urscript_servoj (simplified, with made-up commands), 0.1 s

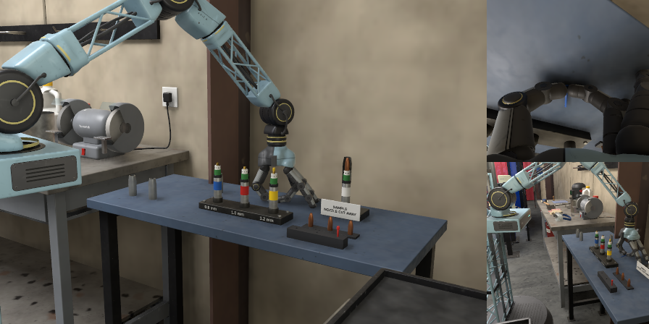R joints 0 55 -13 86 11 41 39, 799 -132 4, -3 -5 -100, 56 -83 3, 0, tips 0 -14 157, 30 116 164, 0 9 159, -30 112 167. Torso joints 560. Camera -339 -1161 449, 68 70 -20, 72 -69 0
servoj([0.0074, 0.9585, -0.2262, 1.5046, 0.1936, 0.7230, 0.6835])
rq_move(255)
set_thumb([0.000, -0.014, 0.157])
set_index([0.030, 0.116, 0.164])
set_middle([0.000, 0.009, 0.159])
set_ring([-0.030, 0.112, 0.167])
set_torso([0.560])

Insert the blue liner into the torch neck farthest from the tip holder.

servoj([0.0213, 0.9661, -0.2139, 1.4885, 0.1999, 0.7537, 0.6729])
set_thumb([0.000, -0.010, 0.155])
set_index([0.030, 0.109, 0.169])
set_middle([0.000, 0.003, 0.156])
set_ring([-0.030, 0.103, 0.172])
